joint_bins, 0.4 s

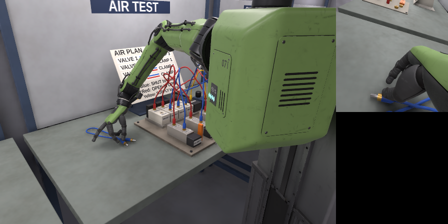R joints -58 96 76 42 86, 325 -492 881, -16 28 -95, 91 41 -3, 0, tips 20 36 125, 21 62 126, 6 33 91, -18 144 97. Torso joints 750. Base. Camera 300 370 1361, -19 -90 -39, -98 20 0

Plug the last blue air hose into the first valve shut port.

121 138 121 126 121 1 128 128 128 128 128 128 128 128 128 128 128 128 128 128 128 128
